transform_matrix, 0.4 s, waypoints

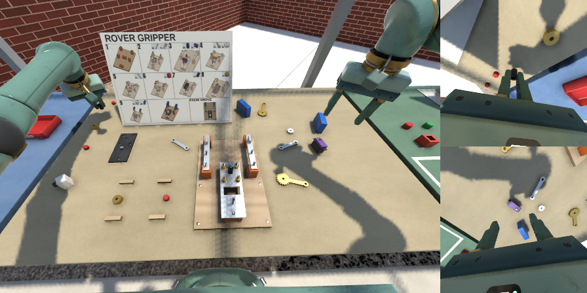R 504 -338 153, 0 0 -100, 50 87 0, 65. L 712 464 46, 29 17 -94, -51 86 0, 13. Base. Camera 183 -2 431, 62 -1 -78, -2 -100 0
right matrix: -0.867 0.498 0.000 0.504 0.498 0.867 -0.002 -0.338 -0.001 -0.002 -1.000 0.153; gripper: 0.065
left matrix: -0.811 -0.505 0.295 0.712 -0.475 0.863 0.172 0.464 -0.341 0.000 -0.940 0.046; gripper: 0.013
base: 0.000 0.000 0.000

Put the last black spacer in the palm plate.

right matrix: -0.867 0.497 0.000 0.504 0.497 0.867 -0.003 -0.338 -0.001 -0.002 -1.000 0.154
left matrix: -0.773 -0.569 0.280 0.702 -0.535 0.822 0.194 0.450 -0.341 0.000 -0.940 0.106; gripper: 0.000
